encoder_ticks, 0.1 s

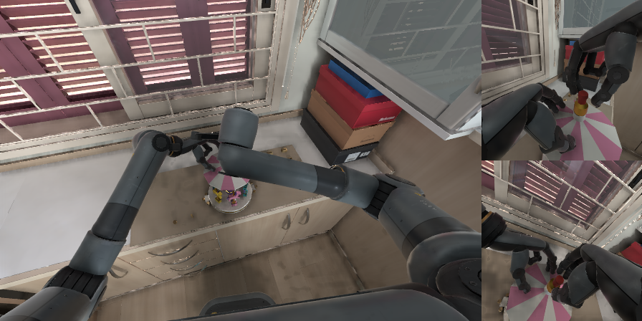R joints 42 35 -55 120 20 -94 84, 534 -16 275, 2 13 -99, 99 -16 0, 27, tips 17 25 124, 25 69 125, 6 69 125, -13 40 66. L joints 19 20 -18 101 64 -68 9, 556 21 214, -28 -59 -76, -85 52 -9, 56, tips 17 -10 124, 27 -83 125, 6 -83 125, -13 -40 67. Torso joints 731. Base. Camera 126 -9 730, 63 -7 -78, -12 -99 0
2527,2449,1420,3414,2279,974,3003,27,17,25,124,25,69,125,6,69,125,-13,40,66,2269,2277,1841,3202,2771,1277,2151,56,17,-10,124,27,-83,125,6,-83,125,-13,-40,67,731,0,0,2048

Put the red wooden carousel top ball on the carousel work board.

2530,2444,1409,3405,2270,974,3003,18,17,30,124,25,64,125,6,63,125,-13,40,67,2268,2275,1837,3198,2768,1282,2148,56,17,-11,124,27,-82,125,6,-83,125,-13,-40,67,731,0,0,2048
